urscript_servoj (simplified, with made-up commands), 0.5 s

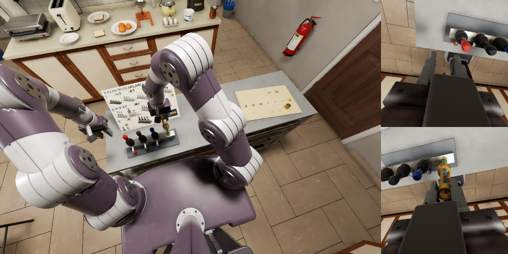R joints -31 39 -4 111 0 35 31, 405 17 1088, 0 0 -100, 1 -100 0, 27. L joints 19 21 21 109 0 30 -19, 395 305 1081, 0 0 -100, 1 -100 0, 33. Torso joints 856. Base. Camera 4 -16 1713, 45 -13 -89, -27 -96 0
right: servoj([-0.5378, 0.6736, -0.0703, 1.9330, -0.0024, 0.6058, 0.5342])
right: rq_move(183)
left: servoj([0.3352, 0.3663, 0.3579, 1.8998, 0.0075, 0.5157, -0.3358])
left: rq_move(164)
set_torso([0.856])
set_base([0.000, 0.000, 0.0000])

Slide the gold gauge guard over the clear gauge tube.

right: servoj([-0.5382, 0.6943, -0.0559, 1.9318, -0.0026, 0.5708, 0.5347])
right: rq_move(199)
set_base([0.000, 0.000, -0.0001])
